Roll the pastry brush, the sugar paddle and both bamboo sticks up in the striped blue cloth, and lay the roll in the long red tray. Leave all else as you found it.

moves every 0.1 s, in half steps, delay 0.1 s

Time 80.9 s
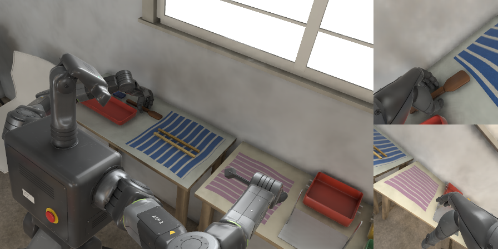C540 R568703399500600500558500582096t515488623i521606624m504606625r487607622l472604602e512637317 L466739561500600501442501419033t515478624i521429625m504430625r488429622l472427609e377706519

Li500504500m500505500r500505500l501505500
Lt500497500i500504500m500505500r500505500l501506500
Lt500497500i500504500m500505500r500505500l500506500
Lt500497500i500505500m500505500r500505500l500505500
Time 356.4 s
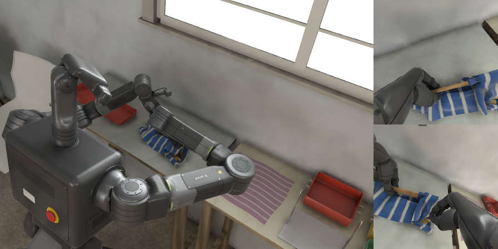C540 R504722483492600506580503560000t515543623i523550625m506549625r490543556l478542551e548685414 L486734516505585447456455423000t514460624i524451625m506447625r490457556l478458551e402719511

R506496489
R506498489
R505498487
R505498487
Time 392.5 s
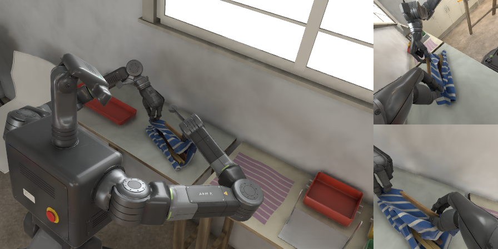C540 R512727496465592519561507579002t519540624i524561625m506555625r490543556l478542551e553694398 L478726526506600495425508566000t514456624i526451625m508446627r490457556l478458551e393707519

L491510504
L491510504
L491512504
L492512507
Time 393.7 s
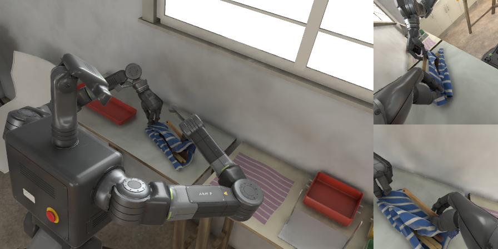C540 R512727496465592519561507579002t520541624i524561625m506554625r490543556l478542551e553694398 L476731527506600495425508566000t514456624i526451625m508446627r490457556l478458551e391708518

hold
hold
hold
hold
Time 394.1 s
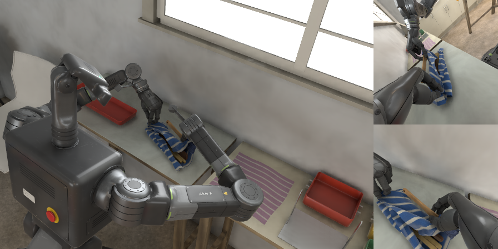C540 R512727496465592519561507579002t520541624i524561625m506554624r490543556l478542551e553694398 L476730527506600495425508566000t514456624i526451625m508446627r490457556l478458551e391708518

hold
L499500493
L499500484
L499500477
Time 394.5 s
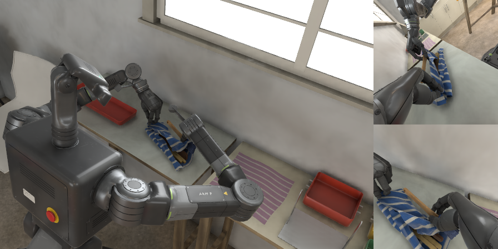C540 R512727496465592519561507579002t520540624i524561625m506554624r490543556l478542551e553694398 L476730527506600495425508566000t514456624i526451625m508446627r490458556l478458551e391709518

L499500477
L499500481
L499500486
hold
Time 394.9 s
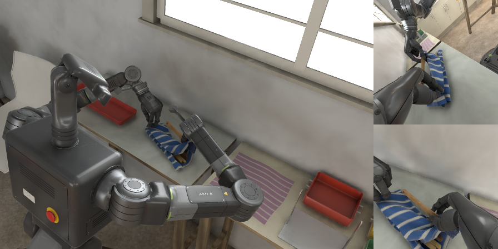C540 R513727496465592519561507579002t520540624i524561625m505554624r490543556l478542551e553693398 L476731523506600496425507566000t514456624i526451625m507446627r490458556l478458551e390710518

hold
hold
hold
hold
hold
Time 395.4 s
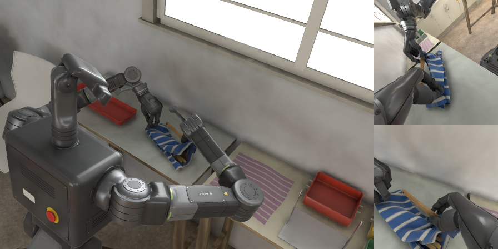C540 R513727496466592519561507579002t520540624i524561625m505554624r490543556l478542551e553693398 L476731522506600496425507566000t513456624i526451625m507446627r490457556l478458551e390710518

hold
hold
hold
hold
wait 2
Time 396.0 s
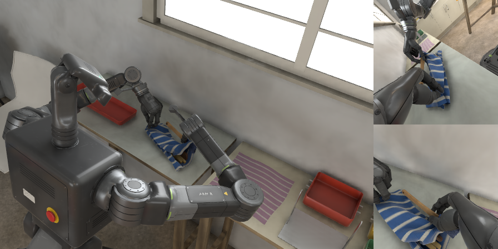C540 R513727496466592519561507579002t520540624i524561625m505554624r490543556l478542551e553693398 L476731522506600495425507566000t513456624i526451625m507446627r490457556l478458551e390710518

hold
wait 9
R498496499499500497500 L497498501
R499496497497500496500 L494498503
R497494496496500495500 L493498505
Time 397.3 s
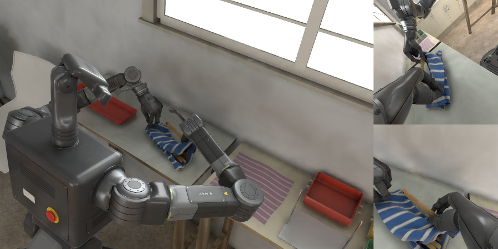C540 R513727496466592519561507579002t520540624i524561625m505554624r490543556l478542551e553693398 L476731522506600495425507566000t513456624i526451625m507446627r490457556l478458551e390710518

R497492496497500494500 L490500506
R496492498497498494500 L490500506
R496492498497498494500e501486512 L490502506
R497494496495500493500 L490502506
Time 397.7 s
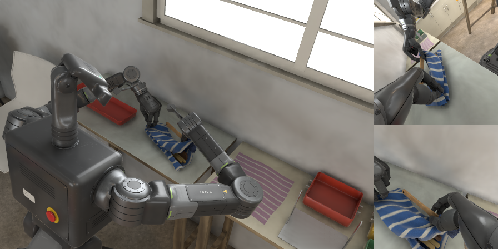C540 R513726495469594517561506579002t520541624i524561625m505554624r490543556l478542551e552692400 L475731524506600495425507566000t513456624i526451625m507446627r490457556l478458551e389710518

R497494496495500493500 L489502508
R497492496494500494500 L489500508
R499492497496500495500 L491500509
R499492497497500494500 L492500507
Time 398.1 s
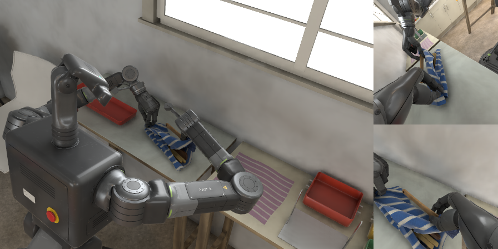C540 R512726495473595513561506579002t520541624i524561625m505554624r490543556l478542551e552690402 L473732525506600495425507566000t513456624i526451625m507446627r490457556l478458551e387710518

R500494496495498493500 L490500506
R498492495495498493500 L490500506
R497492496495500493500 L489500508
R497492496495500493500 L489500508e492492502
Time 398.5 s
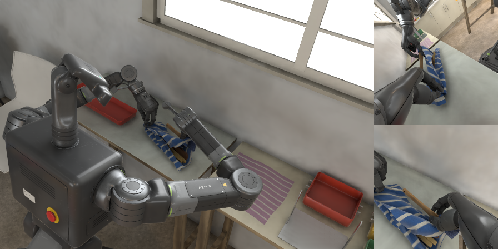C540 R512725495477597510561506579002t520541624i524561625m505554624r490543556l478542551e552688404 L471732527506600495425508566000t514456624i526451625m507446627r490457556l478458551e386710518

R499492497495500493500 L487502507502498501500
R500492496 L489500508
R500492496497500496500 L490502506
R502494496497498496500 L493500505
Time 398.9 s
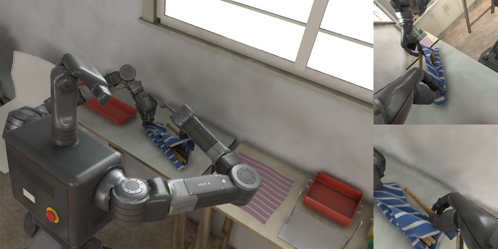C540 R512724494481598507561506579002t521541624i524561625m506553624r490543556l478542551e551687407 L470733528506600496425507565000t514456624i526451625m507446627r490457556l478458551e385710518

hold
hold
hold
hold
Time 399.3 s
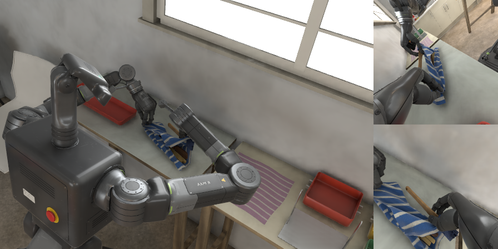C540 R512724495482598506561506579002t522541624i524562625m506553624r490543556l478542551e551687408 L469733528506600496425507565000t514456624i526451625m508446627r490458556l478458551e384710518

hold
hold
hold
hold
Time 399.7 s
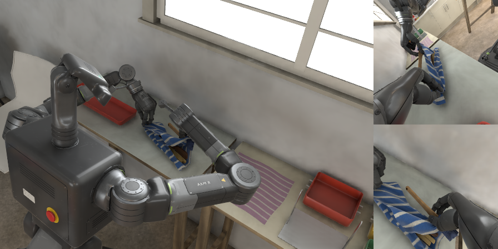C540 R512724494482598506561506579002t522541624i524562625m506553624r490543556l478542551e551687408 L469733528506600496425507565000t514456624i526451625m508446627r490457556l478458551e384710518

hold
hold
hold
hold
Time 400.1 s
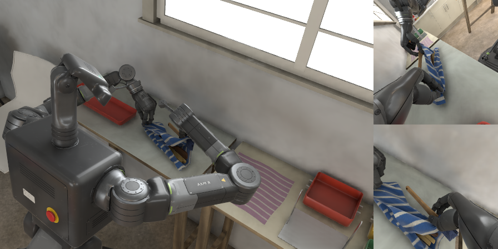C540 R512724495482598506561506579002t522541624i524562625m506553624r490543556l478542551e551687408 L469733528506600496425507565000t514456624i526451625m508446627r490457556l478458551e384710518

hold
hold
hold
hold
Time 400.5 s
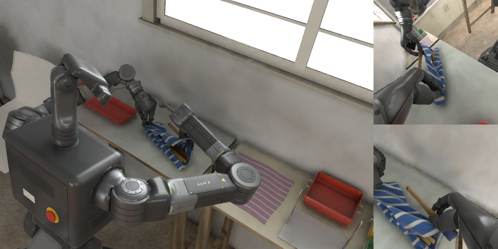C540 R512724495482598506561506579002t522541624i524562625m506553624r490543556l478542551e551687408 L469733528506600496425507565000t514456624i526451625m508446627r490458556l478458551e384710518

hold
hold
hold
hold
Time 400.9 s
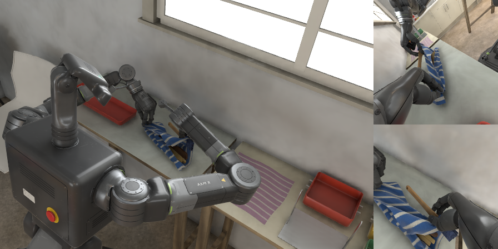C540 R512724495482598506561506579002t522541624i524562625m506553624r490543556l478542551e551687408 L469733528506600496425507565000t514456624i526451625m508446627r490457556l478458551e384710518

Rt498532483i497482493m499487492 Lt506466482i492517492m497521488
R505496496498500499500t499537479i496479492m499484491 L495500502t507461477i491520490m496524485
Rt499537478i496479491m498484490 Lt507460476
R505496496497500496500t497538478i497478491m496485491 L494500503i492521489
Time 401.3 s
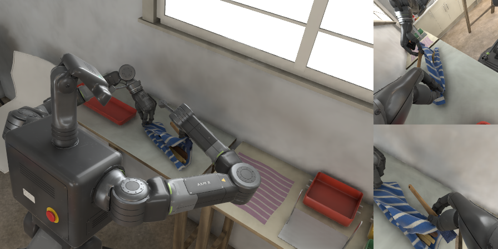C540 R512724494483598506561506579001t524541624i524562626m508552624r490543556l478542551e551687408 L469733528506600496425507565000t513456624i525451625m507446627r490457556l478458551e384710518

R503496495497500496500 Li492521489
R503496495496500495500 L494500503
R506496494496500495500 L494500503
R506496494497500494500 L494500503
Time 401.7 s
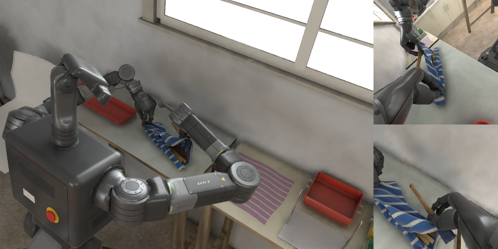C540 R512724494484599505561506579000t526541624i527562626m507551624r490543556l478542551e551686408 L469733529506600496425507565000t513456624i525450626m507446627r490457556l478458551e384710518

R506494494497500494500 L494500503
R506494494496500495500 L493502505
R507494495496500495500 L491502504
R508494493496500495500 L491502504
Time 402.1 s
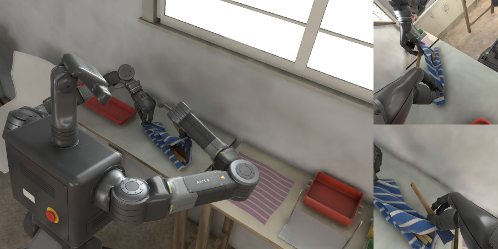C540 R513723494488599503562506579000t528541624i527562626m506549623r490543556l478542551e550685410 L469733529506600496425508565000t513456624i525450626m507446627r490457556l478458551e383710518

R506494492496498495500 L491502504
R506496492496498495500 L490502506501500503500
R506496492496500495500t492538478i493477491
R508496493497500494500 L492502507
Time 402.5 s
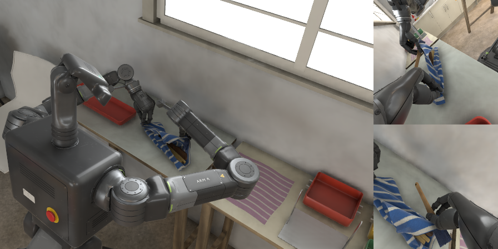C540 R513723493491600500561506579000t531543623i527563626m506544620r490543556l478542551e550684410 L468733529506600496425508565000t513456624i525450626m507446627r490457556l478458551e383710518

R506496494496500495500 L491500504
R506496494496500495500i496474490m499494497 L491500504
R507496495496500495500
R507496495 L494502503
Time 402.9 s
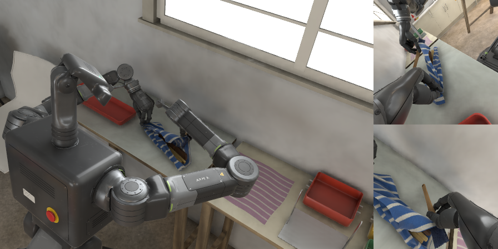C540 R514723493494600497562506578000t532548622i521565626m505541618r490543556l478542551e550683412 L467733530506600496425507566000t513456624i525450626m507446627r490457556l478458551e383709518

R507496495497498496500 L494502503
L494502503
R505496496499500497500 L494502503
hold
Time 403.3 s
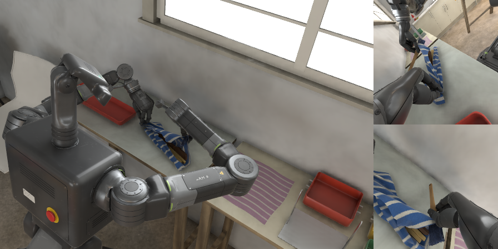C540 R515723492496600495561506579000t533553619i518562625m505536616r490543556l478542551e550683412 L467734530506600496425507566000t513456624i525450626m507446627r490457556l478458551e382709518

Rt489526483
hold
hold
hold
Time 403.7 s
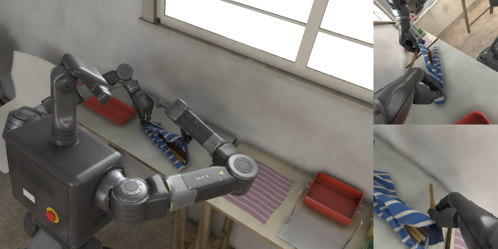C540 R515723492497600495562506578000t533554619i517562625m504536616r490543556l478542551e550683412 L466734530506600495425507566000t513456624i525450626m507446627r490457556l478458551e382710518

hold
hold
R503496495
hold
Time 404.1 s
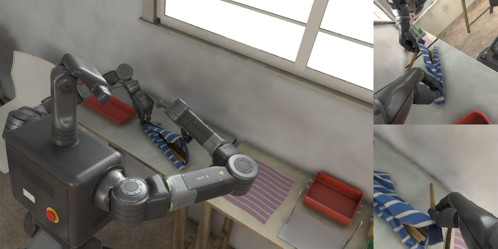C540 R515723492497600495562506578000t533554619i517562625m504536616r490543556l478542551e550683412 L466734531506600496425507566000t513456624i525450626m507446627r490457556l478458551e382710518

L496500500
hold
hold
hold
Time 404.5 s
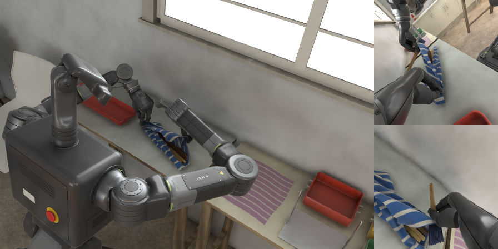C540 R515723492497600495562506578000t533554619i517561625m504536616r490543556l478542551e550683412 L466734531506600496425507565000t513456624i525450626m507446627r490457556l478458551e382710518

hold
hold
hold
hold
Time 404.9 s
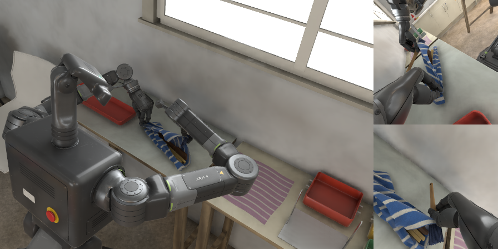C540 R515723492497600495562506578000t533555619i517561625m504536616r490543556l478542551e550683412 L466734531506600496425507565000t513456624i525450626m507446627r490457556l478458551e382710518

hold
hold
hold
hold
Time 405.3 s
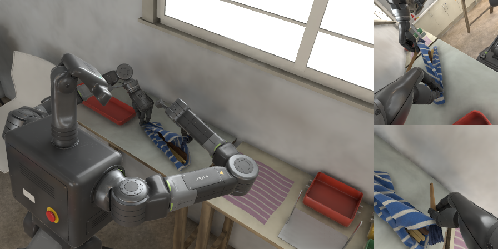C540 R515723492497600495562506578000t533555619i517561625m504536616r490543556l478542551e550683412 L466734531506600496425507565000t513456624i525450626m507446627r490457556l478458551e382710518

hold
hold
R502496496500502500500 L496500500
R502496496501506498500 L494500499
R504496497503508499500 L492500498
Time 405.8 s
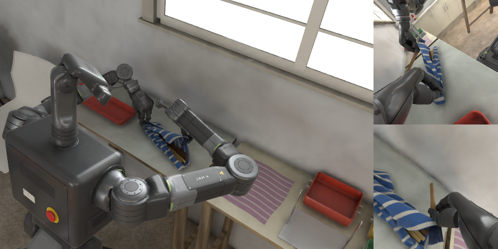C540 R515723492497600495562506578000t533555618i517561625m504536616r490543556l478542551e550683412 L466734531506600496425507565000t513456624i525450626m507446627r490457556l478458551e382710518

R503496499502508501500 L492500498
R504496497502508501500 L492500498
R504496497502510501500 L490498497
R505496496503510499500 L490498497
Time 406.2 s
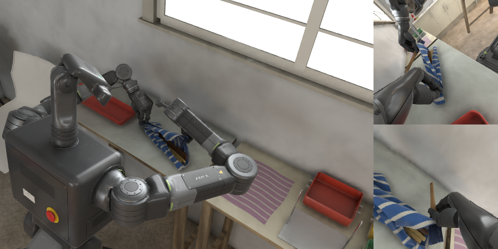C540 R516723492497600496566505575000t533555618i517561625m504536616r490543556l478542551e549683413 L465734530505600496425507565000t513456624i525450626m507446627r490457556l478458551e381710518

R505496498503510499500 L491498495
R504498497502508501500 L493500496
R504498497502508501500 L492498498
R504498497502510501500 L492498498
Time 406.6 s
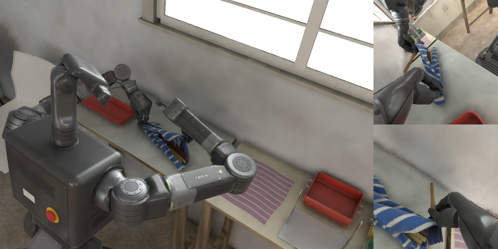C540 R516723493497600498571504570000t533555618i517561625m504536616r490543556l478542551e549683414 L464734529506600496425507565000t513456624i525450626m507446627r490457556l478458551e380710518

R505496498501510498500 L492498498
R505496498500510500500 L492498498
R505496498502508501500 L492498498
R505496498502510501500 L492498498
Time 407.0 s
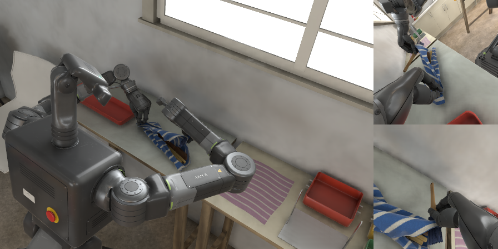C540 R516723493497600498575504565000t533555618i517561625m504536615r490543556l478542551e548683415 L463733529506600496425507565000t513456624i525450626m507446627r490457556l478458551e379710518

R506498497503510499500 L493500496
R506498497503510499500e500494500 L492500498
R506498497503508499500 L490500497
R505496498502508501500 L490498497502500501500
